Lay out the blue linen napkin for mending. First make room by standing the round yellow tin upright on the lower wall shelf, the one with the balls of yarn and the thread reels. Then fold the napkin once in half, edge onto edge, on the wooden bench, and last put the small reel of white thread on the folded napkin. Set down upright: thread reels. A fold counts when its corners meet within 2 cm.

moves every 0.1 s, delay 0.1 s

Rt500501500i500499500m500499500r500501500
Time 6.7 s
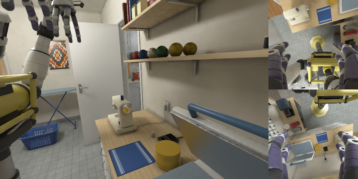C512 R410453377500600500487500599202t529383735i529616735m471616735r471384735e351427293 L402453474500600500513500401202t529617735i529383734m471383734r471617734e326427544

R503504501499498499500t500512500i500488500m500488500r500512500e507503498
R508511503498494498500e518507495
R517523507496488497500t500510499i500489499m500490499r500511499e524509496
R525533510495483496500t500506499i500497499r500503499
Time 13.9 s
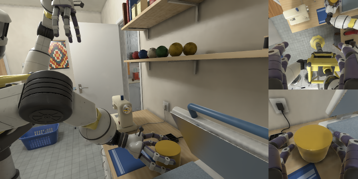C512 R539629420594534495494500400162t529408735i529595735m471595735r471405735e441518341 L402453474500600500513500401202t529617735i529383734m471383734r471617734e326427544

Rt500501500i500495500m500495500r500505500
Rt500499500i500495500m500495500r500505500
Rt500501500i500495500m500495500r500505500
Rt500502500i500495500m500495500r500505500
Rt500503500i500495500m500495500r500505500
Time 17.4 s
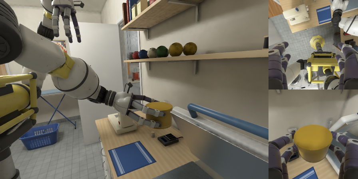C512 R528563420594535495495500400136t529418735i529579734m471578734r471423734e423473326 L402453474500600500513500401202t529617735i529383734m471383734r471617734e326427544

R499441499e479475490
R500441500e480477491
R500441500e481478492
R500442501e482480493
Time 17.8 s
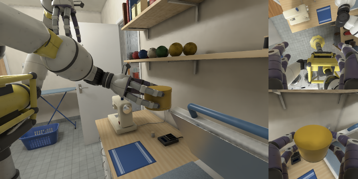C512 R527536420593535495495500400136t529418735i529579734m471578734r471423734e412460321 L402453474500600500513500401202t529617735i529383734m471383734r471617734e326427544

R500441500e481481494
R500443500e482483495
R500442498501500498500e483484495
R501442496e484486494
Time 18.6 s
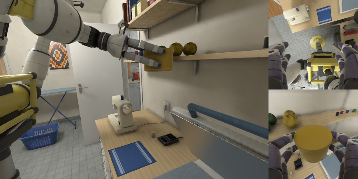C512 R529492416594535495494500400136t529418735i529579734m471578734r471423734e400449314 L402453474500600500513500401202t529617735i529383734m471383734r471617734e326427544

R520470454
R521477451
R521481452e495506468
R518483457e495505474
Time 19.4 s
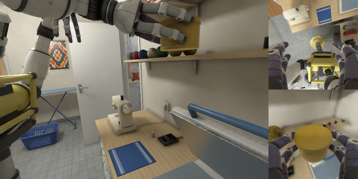C512 R543473384594535496495501400136t529418735i529579734m471578734r471423734e396452292 L402453474500600500513500401202t529617735i529383734m471383734r471617734e326427544

hold
R499499501499501499500
R500499500
R504500502
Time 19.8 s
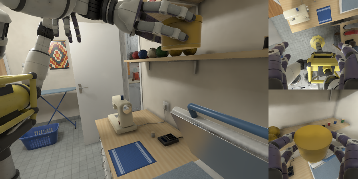C512 R543473384594534495495500400136t529418735i529579734m471578734r471423734e396452292 L402453474500600500513500401202t529617735i529383734m471383734r471617734e326427544

R511500505
R521501510
R533501515500500500500
R541501518
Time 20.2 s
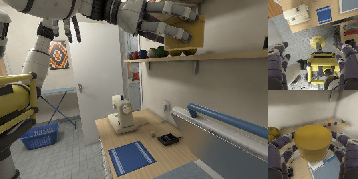C512 R550473386594534495494500400136t529418735i529579734m471578734r471423734e401454298 L402453474500600500513500401202t529617735i529383734m471383734r471617734e326427544

R546501521e525512538
R547501521e524513541
R546500521
R546500521
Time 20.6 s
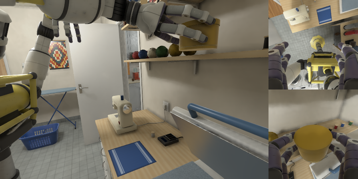C512 R566474394593536494494500400136t529418735i529579734m471578734r471423734e409458312 L402453474500600500513500401202t529617735i529383734m471383734r471617734e326427544

R545501520
R539502517
R529503513
R518504509
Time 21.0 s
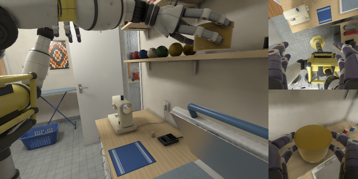C512 R586475403593537495494500400136t529418735i529579734m471578734r471423734e421470334 L402453474500600500513500401202t529617735i529383734m471383734r471617734e326427544

R509506505
R504507502
R502508501
R501507500
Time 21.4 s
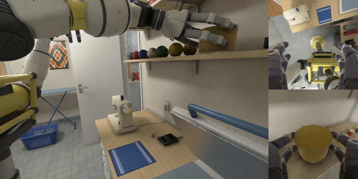C512 R590478405594534494494500400136t529418735i529579734m471578734r471423734e422473335 L402453474500600500513500401202t529617735i529383734m471383734r471617734e326427544

hold
hold
hold
R500502500500500501500t500508500i500487500m500487500r500512500
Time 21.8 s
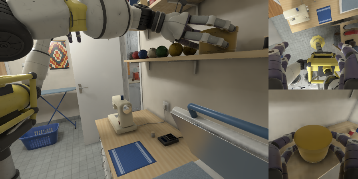C512 R590479405594534495494500400136t530418735i529579734m471578734r471423734e422473335 L402453474500600500513500401202t529617735i529383734m471383734r471617734e326427544

Rt500503500i500496500m500496500r500504500
Rt500499500i500501500m500501500r500499500
Rt500497500i500503500m500503500r500497500
Rt500495500i500505500m500505500r500495500
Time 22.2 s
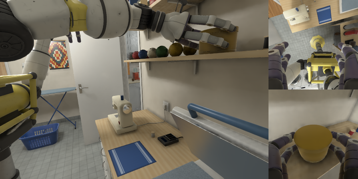C512 R590479405594534495494500400139t530416735i529581734m471580734r471421734e422473335 L402453474500600500513500401202t529617735i529383734m471383734r471617734e326427544

Rt500486500i500517500m500518500r500481500
Rt500487500
Rt500492500i500510500m500511500r500488500
Rr500497500
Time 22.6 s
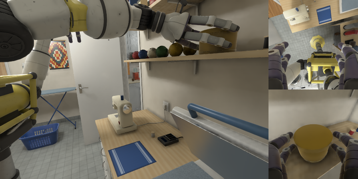C512 R590479405594534495494500400169t530402735i529597734m471597734r471403735e422473335 L402453474500600500513500401202t529617735i529383734m471383734r471617734e326427544

Rt500501500
hold
hold
R499500500
R492499499
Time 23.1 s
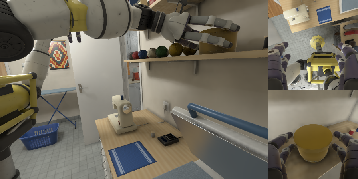C512 R590480405594534495494500400169t530403735i529597734m471598734r471403735e422473335 L402453474500600500513500401202t529617735i529383734m471383734r471617734e326427544

R484496498
R474493495
R467492493e482477473
R463493490e479476470
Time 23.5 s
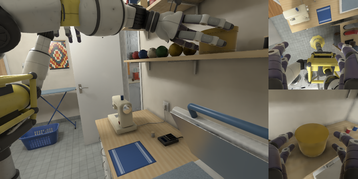C512 R582478403594533495494500400169t530403735i529597734m471598734r471403735e420469329 L402453474500600500513500401202t529617735i529383734m471383734r471617734e326427544

R461493489
R457494486
R455494483
R456495482
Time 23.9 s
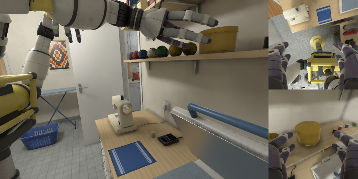C512 R563475397595532495495500400169t530403735i529597734m471598734r471403735e408457311 L402453474500600500513500401202t529617735i529383734m471383734r471617734e326427544

R460496483e478485472
R471497488e483489481
R481498492e489493489
R492500496
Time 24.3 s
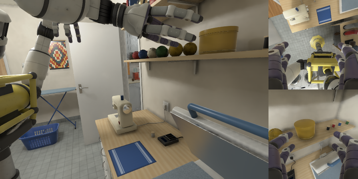C512 R550473392594532495495500400169t530403735i529597734m471598734r471403735e402453301 L401453474500600500513500401202t529617735i529383734m471383734r471617734e326427544

hold
R501501500
hold
R498500501t500506500i500494500m500494500r500506500
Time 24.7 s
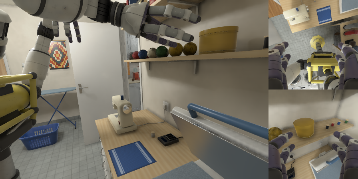C512 R549474391594534495494500400169t530403735i529597734m471598734r471403735e401452300 L402453474500600500513500401202t529617735i529383734m471383734r471617734e326427544

R495503507501502502500t500512500i500488500m500488500r500512500
R489508515502503503500i500488500m500488500r500512500
R481515526504505506500t500507500i500487500m500487500r500512500
R474520534505508508500t500504500i500487500m500487500r500512500
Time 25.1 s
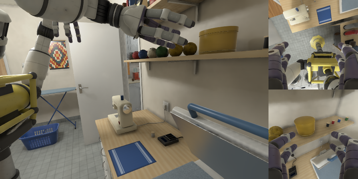C512 R546476395593537493492502400146t530414735i529586734m471586734r471414735e401452303 L402453474500600500513500401202t529617735i529383734m471383734r471617734e326427544

R471524538506509510500t500504500i500487500m500487500r500512500e503493542
R470528540507510510500t500506500i500487500m500487500r500512500
R471531537507510511500t500508500i500488500m500488500r500512500
R472535535507510511500t500509500i500488500m500488500r500512500
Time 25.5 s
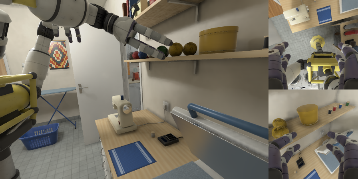C512 R533486409586550487479510403123t530421735i529569734m471569734r471429735e402450317 L402453474500600500513500401202t529617735i529383734m471383734r471617734e326427544

R474540531507510512500t500510500i500488500m500488500r500512500
R475543528507510512500t500509500i500488500m500488500r500512500
R478545522507510511500t500511500i500489500m500489500r500512500
R480548518507510511500t500512500i500495500m500495500r500505500e512512523
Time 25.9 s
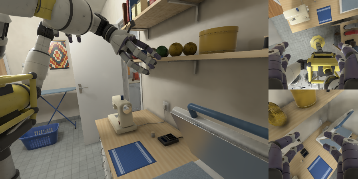C512 R522503421575564481464516408096t530433735i529555734m471555734r471444735e405452330 L402453474500600500513500401202t529617735i529383734m471383734r471617734e326427544

R482552514507510511500t500512500i500496500m500496500r500505500e513514518
R485553511507509511500t500512500e515517512
R486554508507508511500t500501499i500494499m500494499r500506499e517520507
R487553506507508511500t500504500i500499500m500499500r500501500e518520505
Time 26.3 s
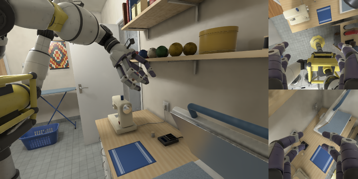C512 R514525427562576479449519416075t530449735i529549734m471550734r471450735e410458338 L402453474500600500513500401202t529617735i529383734m471383734r471617734e326427544

R486555506507509511500t500504500i500496500m500496500r500504500e519522504
R487554506507509511500t500509499i500492499m500492499r500509499e518522503
R487555506507508511500t500501500i500502500m500501500r500499500
R488554506507508511500
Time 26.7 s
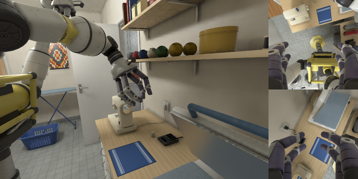C512 R507549429547586479435518426063t530454734i529543734m471543734r471457734e417466339 L402453474500600500513500401202t529617735i529383734m471383734r471617734e326427544

R487553506507509511500
R487554506508509511500
R487554506508508510500
R486555505508508510500e517528496
